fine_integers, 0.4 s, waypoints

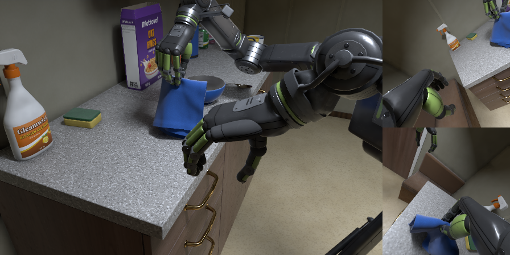R 466 -376 169, 6 5 -100, 77 64 8, 4, tips 13 31 125, 19 50 125, 4 51 126, -13 47 122, -28 49 109. L 531 13 178, 12 -11 -99, -76 63 -17, 49, tips 14 -15 124, 21 -79 125, 3 -79 125, -12 -80 122, -28 -82 109. Camera 709 340 453, -32 -81 -49, -93 36 0
46584,-37616,16923,13203,28069,1059,399,1281,3146,12512,1873,4991,12532,382,5098,12621,-1262,4745,12209,-2780,4930,10944,53110,1272,17793,-12959,27798,-2408,4939,1442,-1472,12435,2094,-7917,12517,348,-7906,12503,-1250,-7978,12160,-2781,-8176,10934

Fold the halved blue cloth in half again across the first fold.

52398,-31842,19279,12911,28057,1376,0,1709,5766,11598,1924,3537,11945,436,4353,12265,-1258,4722,12198,-2770,4961,10943,53085,1323,17807,-12961,27807,-2435,4957,1462,-1532,12436,2090,-7881,12519,353,-7864,12499,-1247,-7998,12163,-2773,-8136,10930
